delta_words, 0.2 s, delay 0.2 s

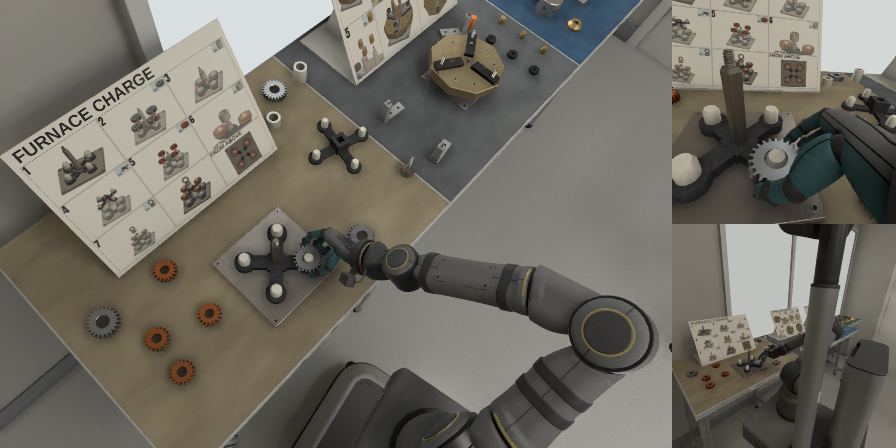R 37 875 312, -59 78 -19, -32 -1 95, 34, tips 13 7 104, 13 70 105, 5 38 53. Base. Camera 912, 9 91 40, 99 -10 0

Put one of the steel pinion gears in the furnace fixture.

R down 3 close 15t501511499i501490499m500500499
